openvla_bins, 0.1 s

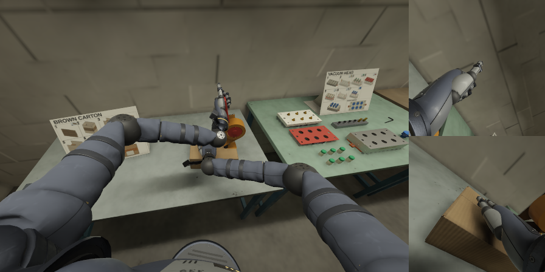R 7 114 795, 0 42 91, 0 -91 42, 23, tips 56 104 74, 27 138 102, 5 146 110, -17 140 103, -40 123 85. L 131 -184 604, 76 -63 15, 60 59 -54, 0, tips 67 -94 80, 22 -51 79, 5 -44 72, -11 -41 70, -29 -45 73. Base. Head 9 47. Camera 1511, 0 -68 -73

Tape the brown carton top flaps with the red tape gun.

136 132 118 123 122 120 55 128 128 128 128 130 126 128 128 128 127 130 126 128 128 128 125 128 128 128 128 128 0 128 128 128 128 128 128 128 128 128 128 128 128 128 128 128 128 128 128 128 128
